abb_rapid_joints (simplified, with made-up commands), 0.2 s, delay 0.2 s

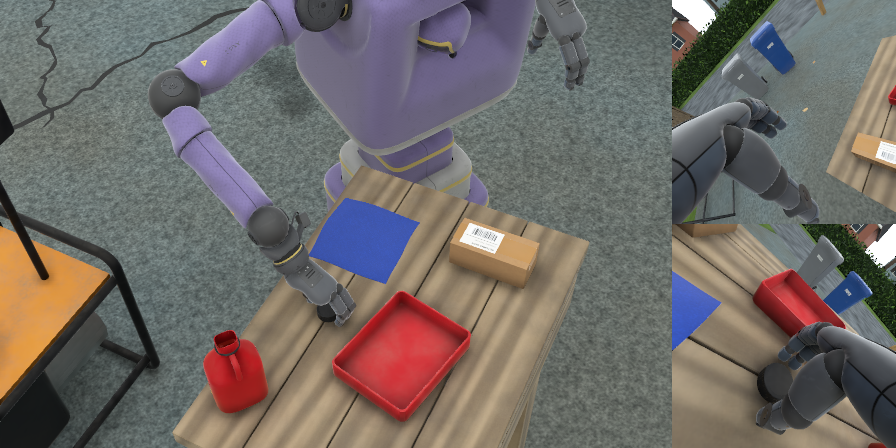R joints 24 83 -45 97 87 -27 -13, 449 -482 820, 1 0 -100, 94 34 1, 59, tips 17 3 106, 26 77 107, 7 77 107. L joints 121 7 -82 92 77 -97 84, 482 -34 1191, 0 0 -100, -100 0 0, 83, tips 17 11 104, 26 -92 107, 7 -92 107. Torso joints 328. Camera 1289 -881 2112, -58 30 -75, 52 85 -6
T_ROB_R: MoveAbsJ [24.4,82.5,-45.1,96.8,87.3,-27.2,-13.1], v10, fine, tool0;
T_ROB_R: g_MoveTo 59.1;
T_ROB_R: Set_thumb [16.6,2.7,105.5];
T_ROB_R: Set_index [26.3,77.5,106.7];
T_ROB_R: Set_middle [7.2,77.5,106.7];
T_ROB_L: MoveAbsJ [120.7,7.4,-82.3,92.5,77.5,-96.5,83.6], v10, fine, tool0;
T_ROB_L: g_MoveTo 82.6;
T_ROB_L: Set_thumb [16.8,10.8,104.2];
T_ROB_L: Set_index [26.3,-91.8,106.5];
T_ROB_L: Set_middle [7.2,-91.8,106.5];
Set_torso [327.7];

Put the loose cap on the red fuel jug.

T_ROB_R: MoveAbsJ [24.5,82.1,-45.2,96.5,87.0,-27.1,-13.0], v10, fine, tool0;
T_ROB_R: g_MoveTo 49.5;
T_ROB_R: Set_thumb [16.6,8.8,105.5];
T_ROB_R: Set_index [26.3,72.5,106.7];
T_ROB_R: Set_middle [7.2,72.5,106.7];
